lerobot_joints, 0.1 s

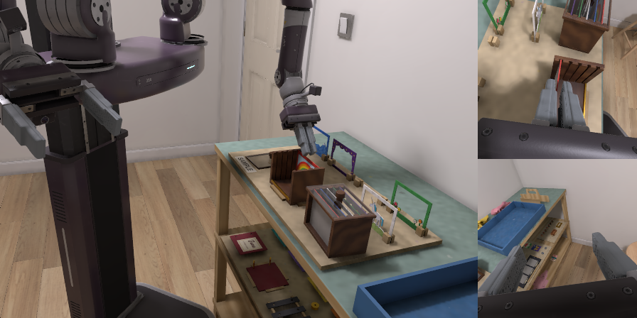R joints 82 -9 63 119 -70 -65 -172, 289 -433 354, 90 -24 -38, -26 -97 -1, 94. L joints 23 44 44 94 115 45 -3, 442 191 133, 49 -49 -71, -71 -71 0, 10. Torso joints 857. Base. Camera 667 -784 543, -37 83 -41, 91 42 4
{"right_j1.pos": 81.8, "right_j2.pos": -8.6, "right_j3.pos": 62.6, "right_j4.pos": 118.7, "right_j5.pos": -70.1, "right_j6.pos": -65.2, "right_j7.pos": -171.7, "right_grip.pos": 100, "left_j1.pos": 22.6, "left_j2.pos": 44.0, "left_j3.pos": 44.1, "left_j4.pos": 94.3, "left_j5.pos": 114.7, "left_j6.pos": 45.4, "left_j7.pos": -3.4, "left_grip.pos": 10, "t1.pos": 857.4, "forward.pos": 0.0, "left.pos": 0.0, "turn_left.pos": 0.0}

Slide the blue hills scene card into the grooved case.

{"right_j1.pos": 81.8, "right_j2.pos": -8.7, "right_j3.pos": 62.6, "right_j4.pos": 118.8, "right_j5.pos": -70.0, "right_j6.pos": -65.2, "right_j7.pos": -171.7, "right_grip.pos": 100, "left_j1.pos": 28.3, "left_j2.pos": 40.7, "left_j3.pos": 40.6, "left_j4.pos": 97.8, "left_j5.pos": 105.3, "left_j6.pos": 43.5, "left_j7.pos": 1.1, "left_grip.pos": 17, "t1.pos": 857.3, "forward.pos": -0.1, "left.pos": 0.1, "turn_left.pos": 0.0}
